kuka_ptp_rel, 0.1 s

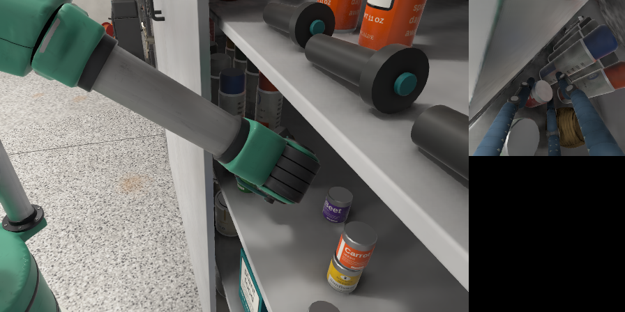R joints -32 -15 74 65 63 85 -36, 381 533 62, -63 66 -42, -29 30 91, 55. Torso joints 2. Camera 680 -43 491, -38 72 -58, 88 48 2

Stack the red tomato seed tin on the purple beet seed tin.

PTP_REL {A1 0.00, A2 -0.42, A3 -0.58, A4 0.17, A5 -0.06, A6 0.36, A7 0.73}
GRIP(15.2)
